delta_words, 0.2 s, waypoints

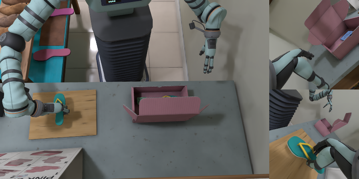R -289 897 218, 0 100 0, 99 0 10, 25, tips 12 21 104, 18 59 105, 3 59 105. L 334 820 427, 2 98 -20, -6 21 98, 81, tips 13 11 103, 18 -89 104, 4 -90 105. Base. Camera 981, 3 94 34, 100 -4 0

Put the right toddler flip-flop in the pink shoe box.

R right 6 away 2 cw 2 close 15t502518494i499487496m500492497 L right 0 tipaway 0t500500500i500500500 B500500500
